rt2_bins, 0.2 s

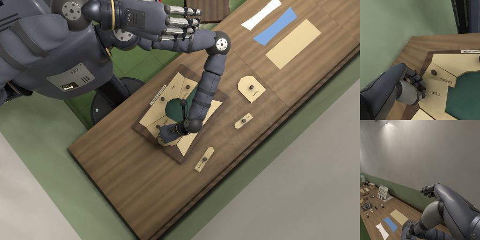R 210 352 699, -25 73 -64, 79 54 30, 96, tips 15 -12 123, 21 106 124, 4 106 125, -13 107 122, -28 104 102. L 386 226 88, 0 -1 -100, 23 97 0, 10, tips 14 -33 124, 21 -59 125, 4 -59 125, -13 -54 121, -28 -56 109. Camera 524 212 1181, -15 8 -99, 43 91 1

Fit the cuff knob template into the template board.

0 128 128 128 128 128 128 0 128 128 128 128 128 128 128 128 128 128 128 128 128 128 128 125 129 121 128 128 109 255 128 128 128 128 128 128 128 128 128 128 128 128 128 128 128
